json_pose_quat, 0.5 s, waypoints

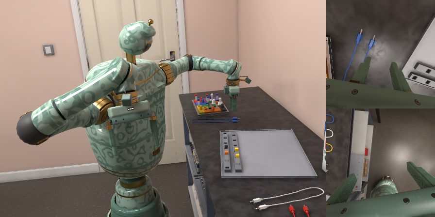R 367 -422 301, 23 -20 -95, -62 -78 1, 110. L 339 484 101, -2 -1 -100, 50 -87 0, 42. Base. Camera 887 -1104 702, -49 80 -33, 86 49 -9
{"right": {"position": [0.367, -0.422, 0.301], "rotation": [0.055, 0.933, -0.324, 0.145], "gripper": 0.110}, "left": {"position": [0.339, 0.484, 0.101], "rotation": [0.001, 0.966, 0.258, -0.009], "gripper": 0.042}, "base": [0.000, 0.000, 0.000]}

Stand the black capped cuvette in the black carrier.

{"right": {"rotation": [0.055, 0.934, -0.324, 0.145]}, "left": {"position": [0.416, 0.299, 0.101], "rotation": [0.004, 0.975, 0.221, -0.008]}}
